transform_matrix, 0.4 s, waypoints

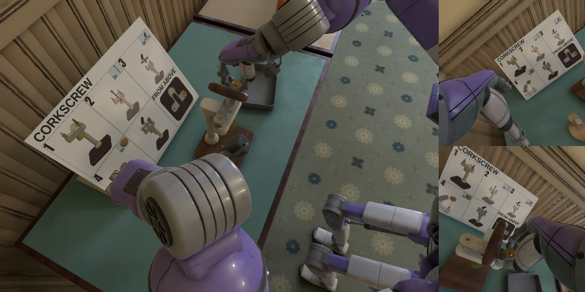R 551 -41 239, 0 -1 -100, 100 -9 0, 19, tips 15 30 124, 24 64 125, 6 64 125, -10 40 63. L 530 275 297, 0 0 -100, -100 0 0, 96, tips 15 12 123, 21 -106 124, 4 -106 125, -13 -107 122. Camera 375 330 702, 25 -40 -88, -87 -48 -3
right matrix: 0.088 0.996 -0.002 0.551 0.996 -0.088 -0.007 -0.041 -0.007 -0.002 -1.000 0.239; gripper: 0.019; thumb: 0.015 0.030 0.124; index: 0.024 0.064 0.125; middle: 0.006 0.064 0.125; ring: -0.010 0.040 0.063
left matrix: 0.000 -1.000 0.000 0.530 -1.000 0.000 -0.001 0.275 0.001 0.000 -1.000 0.297; gripper: 0.096; thumb: 0.015 0.012 0.123; index: 0.021 -0.106 0.124; middle: 0.004 -0.106 0.125; ring: -0.013 -0.107 0.122

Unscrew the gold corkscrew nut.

right matrix: -0.365 0.931 0.003 0.552 0.931 0.365 -0.004 -0.041 -0.005 0.001 -1.000 0.241; gripper: 0.004; thumb: 0.017 0.048 0.119; index: 0.022 0.054 0.122; middle: 0.006 0.056 0.121; ring: -0.010 0.041 0.059
left matrix: 0.001 -1.000 0.000 0.530 -1.000 -0.001 0.000 0.276 0.000 0.000 -1.000 0.297
